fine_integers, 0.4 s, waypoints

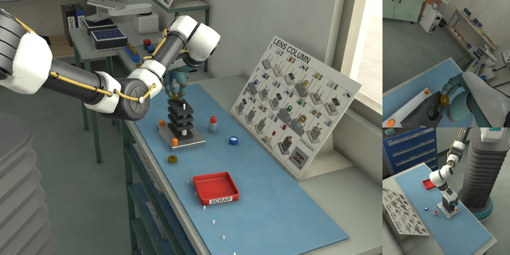R 587 -298 1009, 0 -1 -100, 50 87 -1, 19, tips 15 29 125, 24 63 125, 6 64 125, -10 43 56, -22 42 51. Base. Camera -526 -709 1593, 82 27 -51, 31 -95 1
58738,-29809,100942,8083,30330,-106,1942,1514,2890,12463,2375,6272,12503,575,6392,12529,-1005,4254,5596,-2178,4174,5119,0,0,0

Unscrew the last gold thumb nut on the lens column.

58897,-29899,101053,2453,31339,10,422,1112,4188,12063,2274,5779,12393,565,5787,12299,-1016,4278,5559,-2125,4131,5159,11,-9,-1
